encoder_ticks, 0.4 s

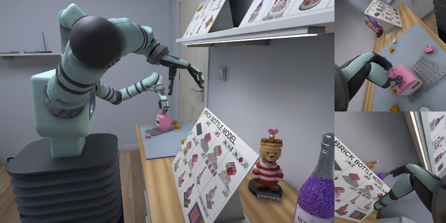R joints 121 87 -81 135 -148 123 -141, 413 -265 383, 16 -27 -95, 93 -27 23, 81, tips 13 -10 103, 18 89 104, 3 89 105. L joints 26 56 2 100 124 -111 -7, 449 336 141, -1 1 -100, -39 92 1, 28, tips 13 -19 104, 17 -59 105, 4 -59 105. Torso joints 273. Base. Camera 228 -883 504, 19 94 -29, 98 -20 -2
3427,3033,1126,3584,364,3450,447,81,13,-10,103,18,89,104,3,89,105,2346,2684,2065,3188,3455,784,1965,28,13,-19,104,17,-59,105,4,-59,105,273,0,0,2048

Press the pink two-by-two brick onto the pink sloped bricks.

3427,3033,1126,3584,364,3450,447,81,13,-10,103,18,89,104,3,89,105,2335,2675,2077,3183,3453,792,1953,12,14,-31,102,17,-52,104,3,-54,104,273,0,0,2048
